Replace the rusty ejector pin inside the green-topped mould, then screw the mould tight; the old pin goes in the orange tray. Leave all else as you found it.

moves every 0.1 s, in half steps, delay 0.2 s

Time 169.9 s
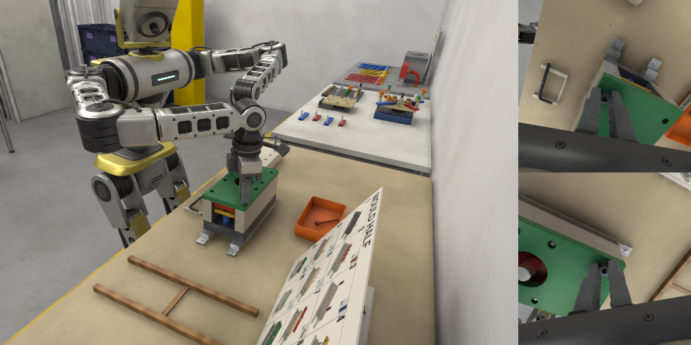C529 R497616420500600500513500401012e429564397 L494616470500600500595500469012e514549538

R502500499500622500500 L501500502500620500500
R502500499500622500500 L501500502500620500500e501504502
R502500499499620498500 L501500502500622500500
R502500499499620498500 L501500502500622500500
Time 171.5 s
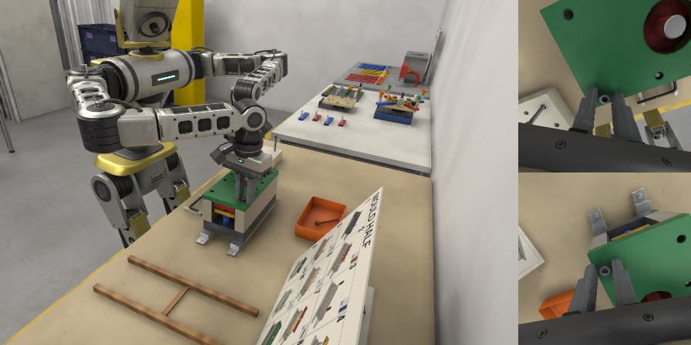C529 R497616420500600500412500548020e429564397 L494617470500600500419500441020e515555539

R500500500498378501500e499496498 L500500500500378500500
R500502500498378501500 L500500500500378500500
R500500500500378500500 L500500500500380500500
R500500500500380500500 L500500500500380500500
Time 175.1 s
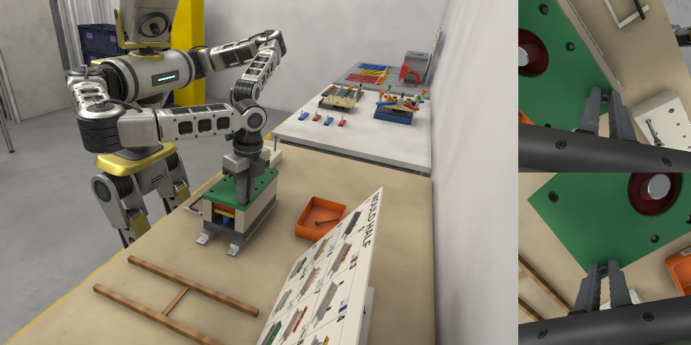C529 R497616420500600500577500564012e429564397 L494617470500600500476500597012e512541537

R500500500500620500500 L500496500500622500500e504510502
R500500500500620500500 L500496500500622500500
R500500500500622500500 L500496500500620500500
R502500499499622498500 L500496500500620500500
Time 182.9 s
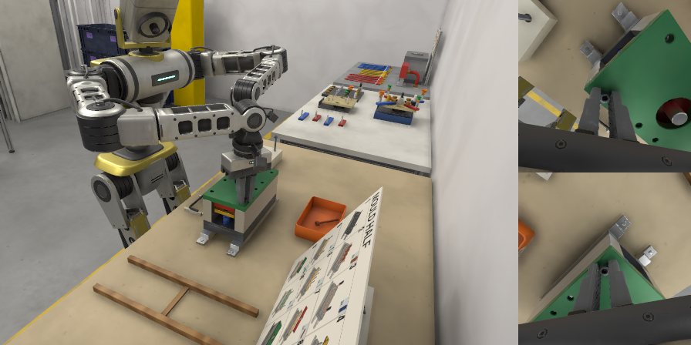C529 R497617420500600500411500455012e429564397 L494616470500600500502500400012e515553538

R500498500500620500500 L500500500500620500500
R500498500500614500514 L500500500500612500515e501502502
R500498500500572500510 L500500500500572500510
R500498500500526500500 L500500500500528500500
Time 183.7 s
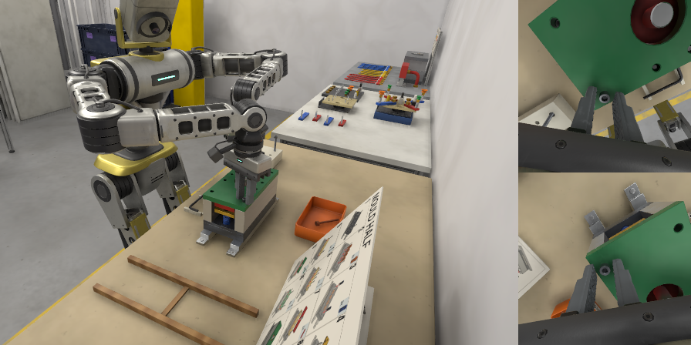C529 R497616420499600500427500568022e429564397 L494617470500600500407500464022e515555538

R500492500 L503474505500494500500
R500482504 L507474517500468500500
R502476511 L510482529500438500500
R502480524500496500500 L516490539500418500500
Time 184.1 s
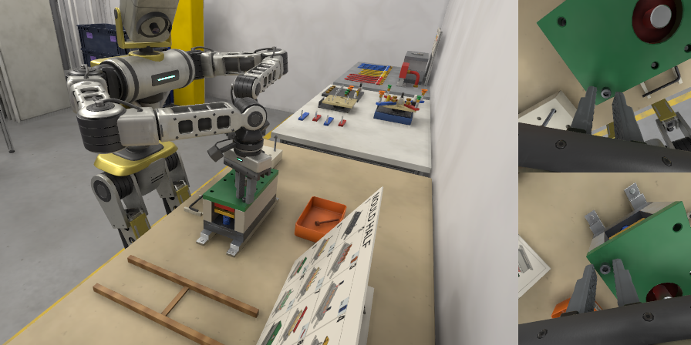C529 R497615420500600500426500568022e429564397 L494613471500600500408500460022e515554539

R504488539500490500500 L520494546500408500500
R505494553500488500500 L519498549500402500500e507486552
R506496559500488500500e525492516 L519498549500402500500e504484551
R506498559500488500500 L518498547500402500500e503486554
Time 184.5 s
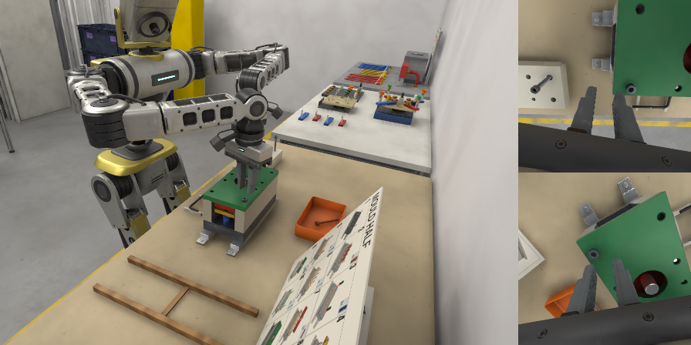C529 R498612426500600500423500564022e431562398 L497611480500600500449500414022e517552548

R507498561500488500500 L519498549500402500500
R505500562500488500500 L519498549500402500500
R505498562500488500500 L519498549500402500500
R504498560500486500500 L518498547500402500500
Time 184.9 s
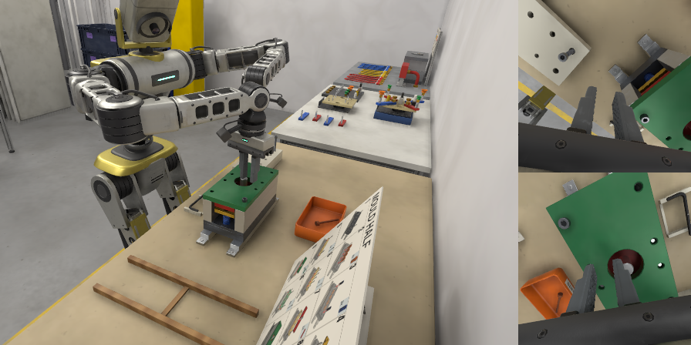C529 R499611440500600500418500557022e436561402 L501611490500600500519500402022e517549559

R507498561500486500500 L518498547500402500500e493492552
R507498561502488499500 L521498548500402500500e491492553
R507498561502488499504 L521498548500402500500e490496552
R504498560500488500500 L519500549501402502500e488498548
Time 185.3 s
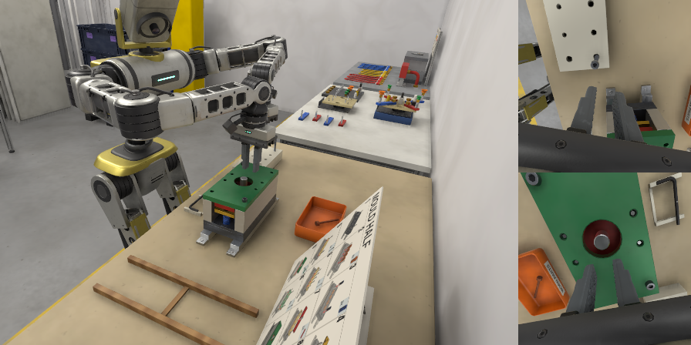C529 R500611453500600499413500549022e443561407 L505610501501600500580499440022e517548570

R504498560500488500497 L519498549500400500504e486498552
R507498561500486500500 L519498549500402500500e484500553
R507498561500486500500 L518498547500402500497e483502551
R507498561500488500500 L518498547501402502500e482504549
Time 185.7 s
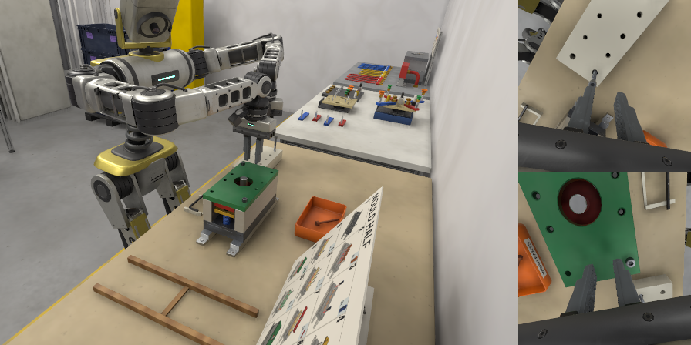C529 R501610466500600500409500541023e449560414 L509610511500600500600500509026e514547582

R507498561500488500500 L519498549500402500500e479502544
R507498561502488499500 L519498549502402499500e479504547
R504498560502488499500 L519498549500402500500
R504498560500488500500 L518500547500402500500
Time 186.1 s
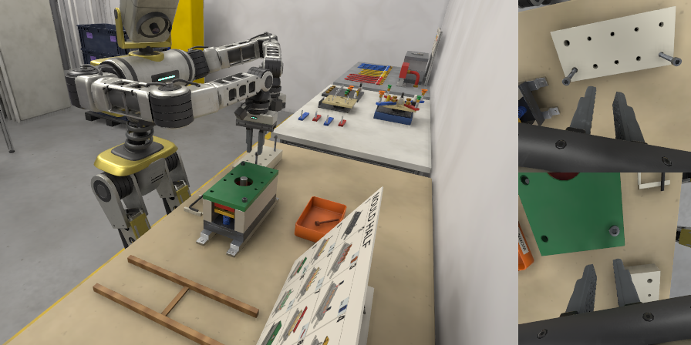C529 R502610479500600499405500532023e455560423 L513610522500600500568500573023e510548593

R507500561500486500500 L519502549501402502500
R507506561500486500500 L519502549501402502500
R506510559500488500500 L520504546502402499500
R505512553500490500500 L519508545502402499500e477512532
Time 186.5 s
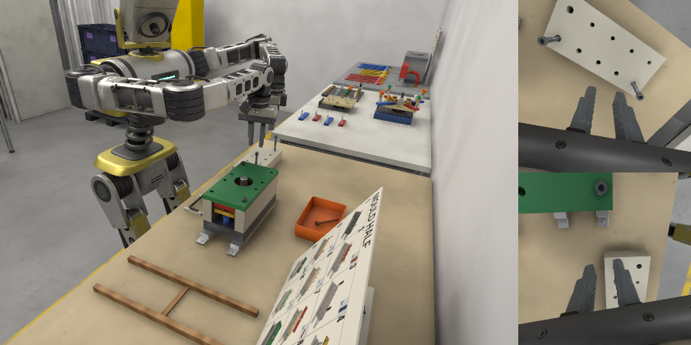C529 R503610492500600500402500522023e460560433 L517610532500600500501500600023e504551602

R504512546502490499500 L517512546500404500500e473510534
R504510539502492499500 L516512544500408500500
R504510530500494500500 L516512539500418500500
R502508520500496500500 L511510528500440500500
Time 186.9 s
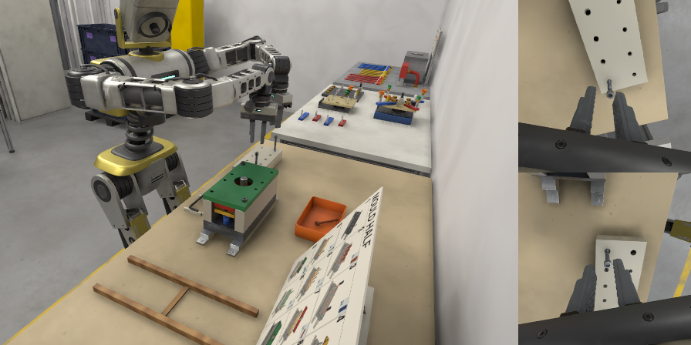C529 R504612503500600500401500514023e464560442 L521611542500600500435500576023e499554610

R501504513500496500500 L507506517502462499500
L502502508502482499500
hold
hold
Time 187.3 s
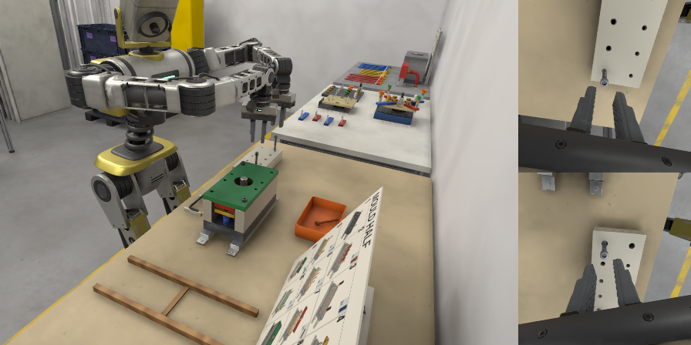C529 R504613507500600500401500511023e465561447 L523613548500600500411500545023e495557614

hold
R500512500502500499500 L500514500501500502500
R502526499 L501528497
R501540497502500499500 L501540497
R501544497 L502544499
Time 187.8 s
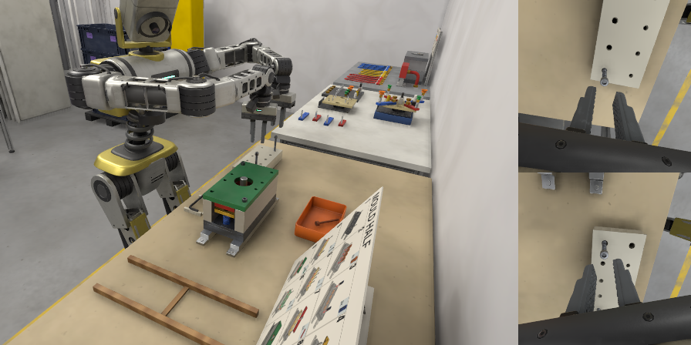C529 R504614507500600500401500511023e465562447 L523614548500600500410500544023e495557614

R500540500 L500540500502500499500
R500528500 L500528500
R500516500 L500514500
L500506500
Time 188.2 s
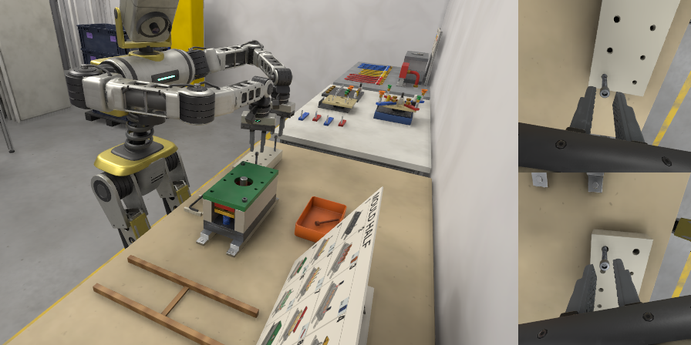C529 R505623507500600501401500511023e465566446 L523623548500600501410499544023e496558613

L500502500
R500500500
R500500500501500497477 L500500500500500500477
hold
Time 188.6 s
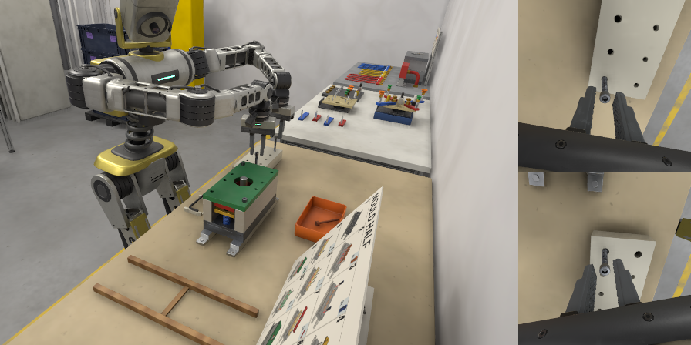C529 R504625507500600501401500511023e465567446 L523625548500600501410499544023e496559613

R500500500500500500500
hold
R500500500
hold
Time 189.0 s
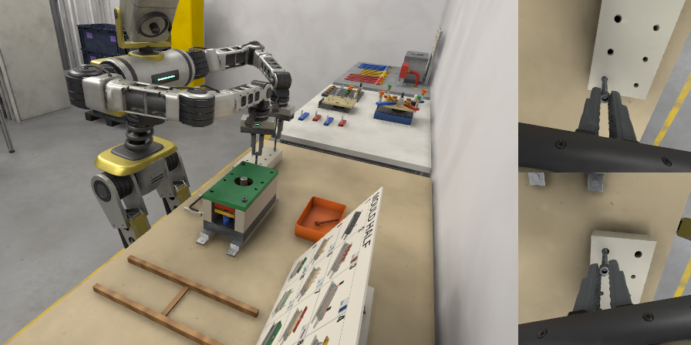C529 R504625507501600501401501511012e465567445 L523625548500600501410499544011e496559613

hold
R500488500 L500492500
R500472500 L500482500
R499456498500498500500 L500468500
R499446498500490500500 L499458498
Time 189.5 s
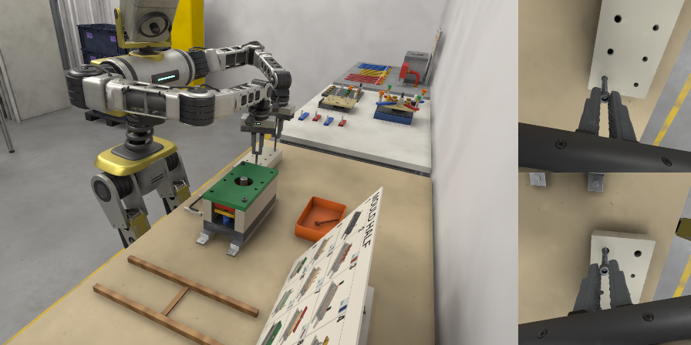C529 R505623507501600501401501511012e465567446 L523624548500600501410499544011e496559613

R498438497500462500500 L499450498
R497434495498434501500 L500444496
R496428493498416501500 L499434494498500501500e499480498
R496424493498406501500 L499424491e501474495
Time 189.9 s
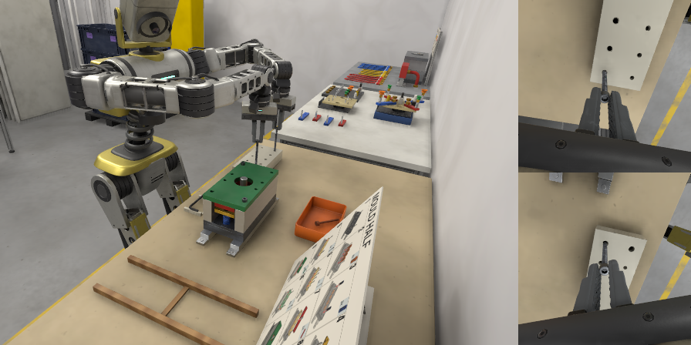C529 R504611506501600501400501492012e464561445 L523615547500600501410499544011e496557614

R497426490498404501500 L498418489498498501500
R496430486498404501500e491452496 L497418483
R492442477499404498500e487456482 L496424470499498498500
R486454464499404498500e482460469 L494434453
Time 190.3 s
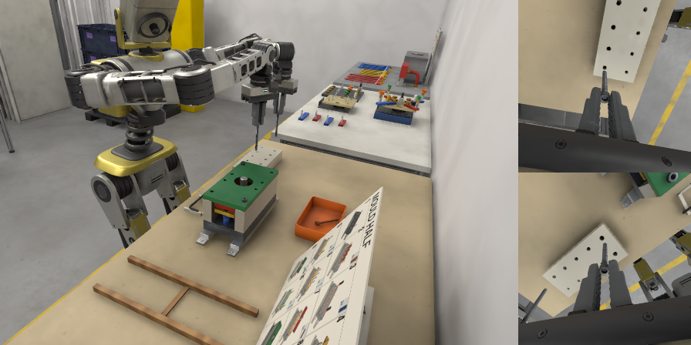C529 R503595504500600501428500430012e464553445 L523598545500600500410500543011e496553612

R482468453500404500500e478470457 L492456433500498500500
R479480443501404502500 L489478421
R474492434500404500500 L489494416
R473498428500404500500e467494434 L490500414
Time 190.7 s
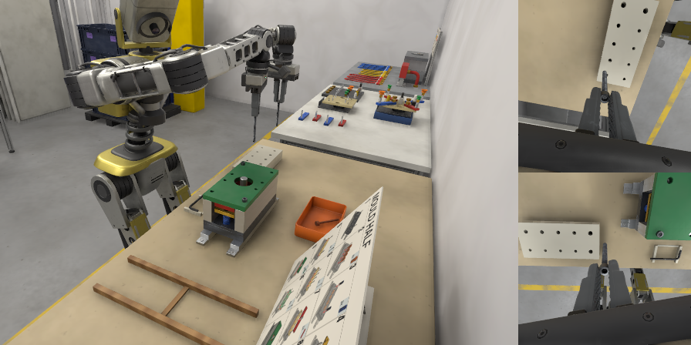C529 R500586496500600500491500400012e460545439 L521586534500600500409500542011e501544604

R472500426498404501500e463494436 L488502415498498501500
R472500426498404501500e462504439 L488500415
R472502426500402500500e455498438 L488500415499498498500
R472500426500402500500e454504441 L488502415
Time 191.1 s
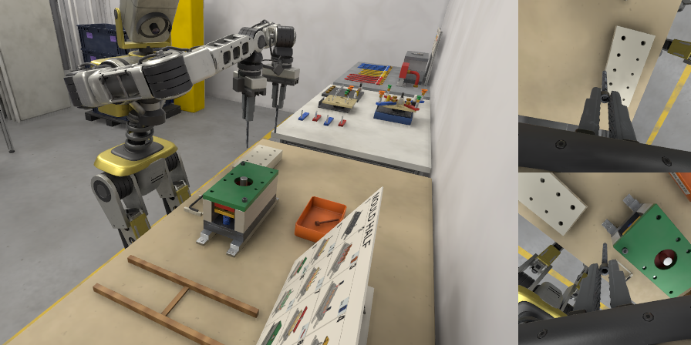C529 R495586480500600500559500419012e454544425 L519586516500600500409500541011e508538589

R472500426498404501500e455510445 L488500415
R472502426498404501500e448498449 L488500415498498501500
R472500426498404501500e447502452 L488502415
R472500426500404500500e448516454 L488500415
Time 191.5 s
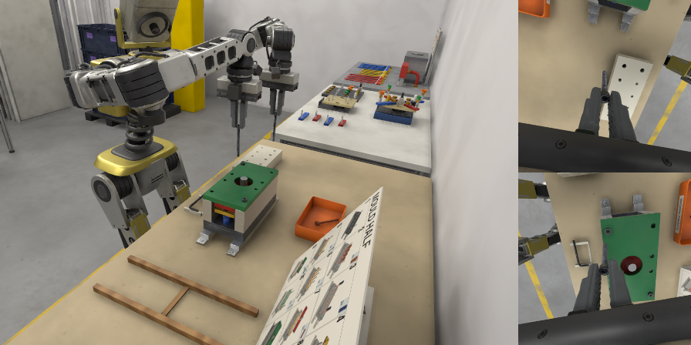C529 R489586464500600500598500478012e444546412 L517586497500600500409500540011e512533571

R472502426501404502500e444506458 L489500416
R473502428498404501500e445500465 L490502418499498498500
R476502438498408501500e453510470 L491506429
R478508446498412501500e460518475 L491510440
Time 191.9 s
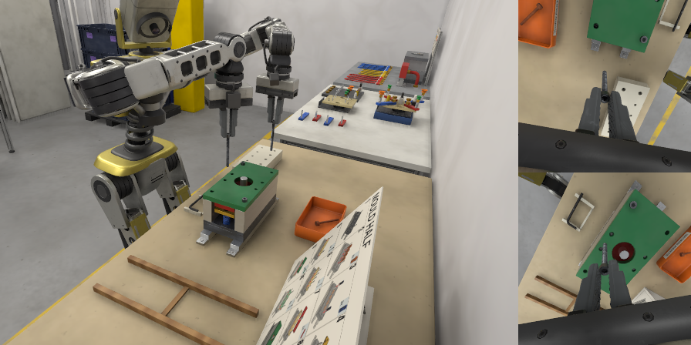C529 R483586448500600501588500547012e432547402 L515586479500600500408500540011e512532553

R482512453500410500500 L493514448
R483514459500410500500 L494514453500498500500
R486514467498426501500 L496512465
R492510477498448501500 L497508479
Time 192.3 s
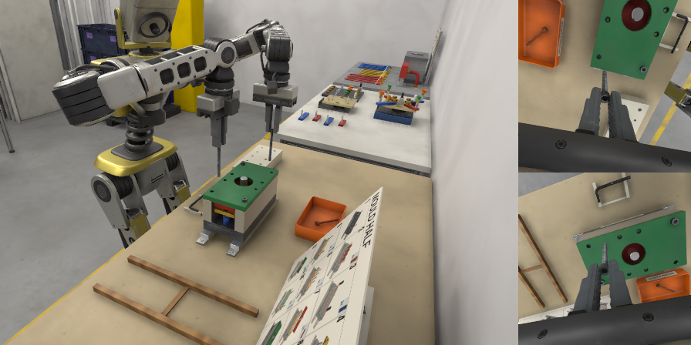C529 R478588437500600500540499592012e423550396 L513588466500600500408500539011e509533539

R496504489500472500500 L499504491
R498500497500490500500
R500500500
hold
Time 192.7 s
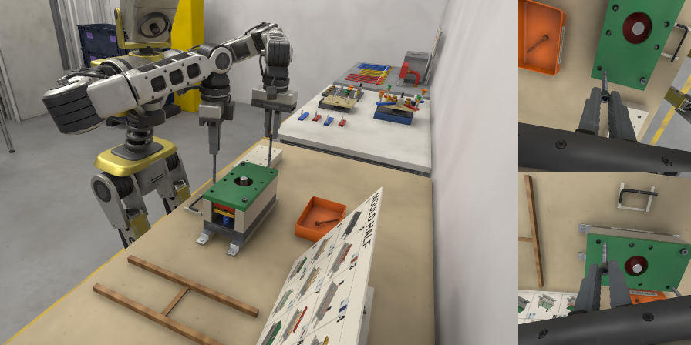C529 R477590433500600500508500600012e419553393 L513590462500600500408500538011e508535534

hold
R498502497 L503502498
R496504493 L507504496
R497508490 L507508496
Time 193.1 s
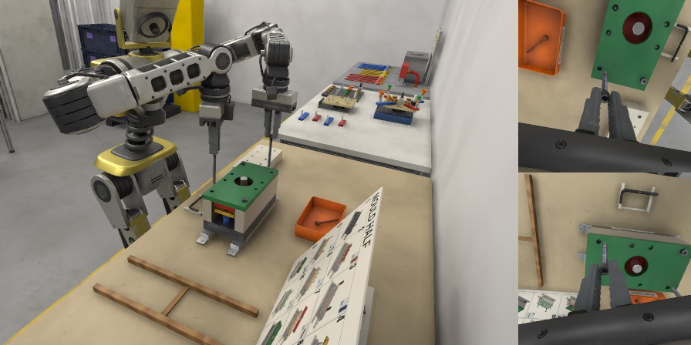C529 R477590433500600500508500600012e419553393 L513590462500600500408500538011e508535534

R498508492 L507508496
R498506492499500498500 L510506497
R496506493 L508506498503500501500
R498508497 L503508498
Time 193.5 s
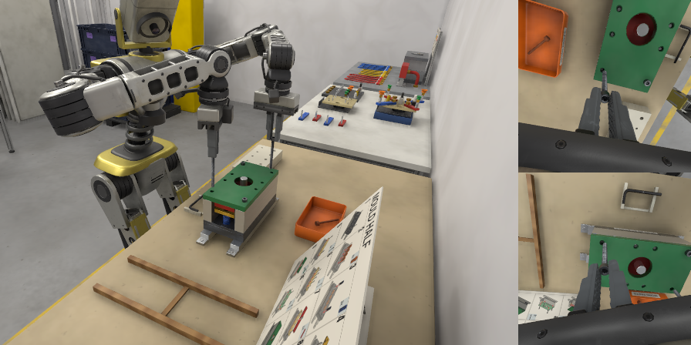C529 R476592431500600500508500600012e418554393 L514592461500600500408500538011e508536533

R499512498 L502510499500500500500
R500512500 L500512500
R500510500 L500512500
R500510500 L500512500
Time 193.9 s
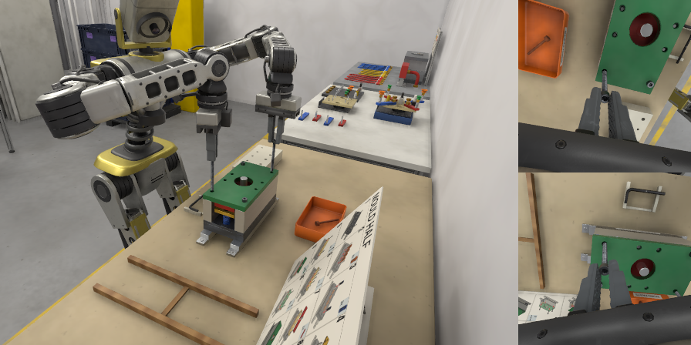C529 R476594430501600500508500600012e417555392 L515593460500600501408500538011e508537532

R500512500 L500512500
R500512500 L500510500
R500510500 L500510500
R500510500 L500510500
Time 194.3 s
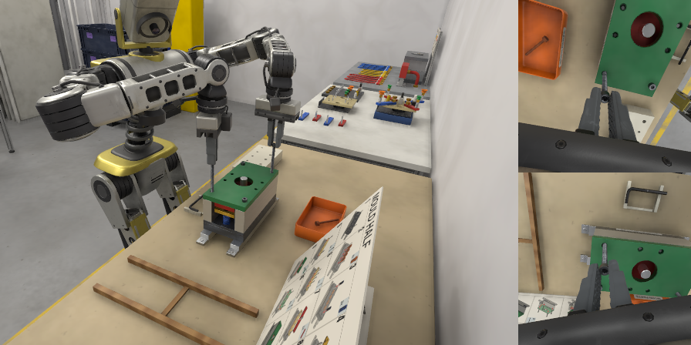C529 R476596430501600500508500600012e416556392 L515596460500600501408500538011e509538532

R500510500 L500510500
R500510500 L500510500
R500510500 L500510500
R500508500 L500508500
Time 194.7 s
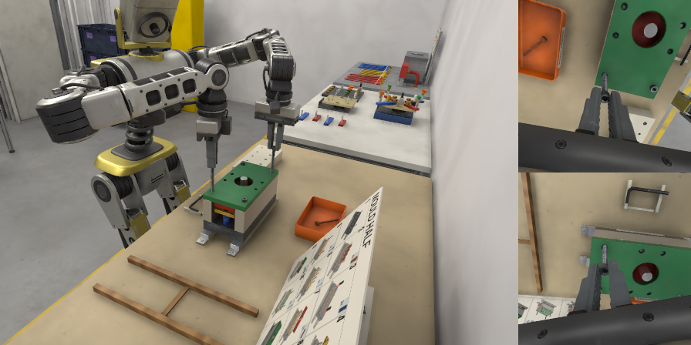C529 R476598430501600500508500600012e416558392 L515598460500600501408500538011e509539532

hold
hold
hold
R500510500500498500500 L500510500
R500524500500496500500 L500524500
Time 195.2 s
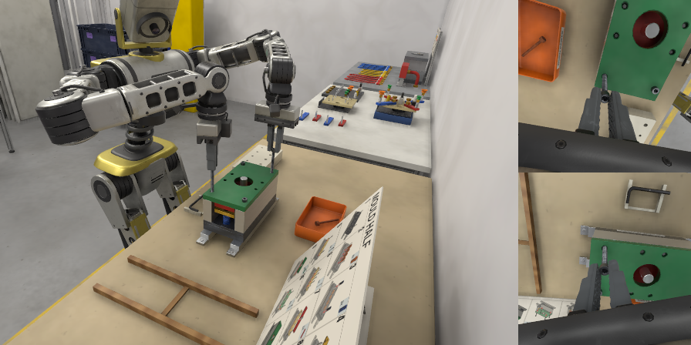C529 R476600430501600500508500600012e416558392 L515600460500600501408500538011e509540532

R500540500500494500500 L500540500
R500550500500492500500 L500550500
R500550500500490500500 L500552500
R500544500500492500500e497510499 L500544500
